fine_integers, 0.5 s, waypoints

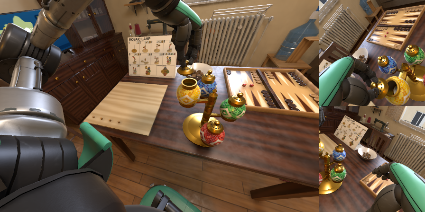R 512 -229 347, -10 37 -92, 73 66 19, 96, tips 15 -12 123, 21 106 124, 4 106 125, -13 107 122, -28 104 102. L 435 173 338, 0 0 -100, -98 18 0, 7, tips 15 -36 124, 24 -58 125, 6 -58 125, -10 -43 56, -22 -42 51. Base. Head 35 37. Camera 154 50 475, 52 46 -72, 57 -81 -11
51176,-22908,34652,-11258,-26352,-4515,9600,1498,-1197,12309,2109,10565,12424,397,10619,12530,-1252,10669,12162,-2813,10436,10222,43479,17324,33778,-20082,24097,36,748,1488,-3592,12409,2378,-5835,12493,560,-5846,12486,-1006,-4306,5584,-2189,-4164,5068,0,0,0,6195,6473

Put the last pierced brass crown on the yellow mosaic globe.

51173,-22859,34644,-11258,-26349,-4514,9600,1493,-1193,12310,2112,10562,12425,393,10616,12531,-1256,10666,12164,-2816,10434,10224,43192,15597,31902,-19762,24420,-34,0,1636,-4599,12092,2286,-5370,12348,551,-5351,12268,-1019,-4331,5573,-2114,-4077,5139,-3,-9,0,6189,6469
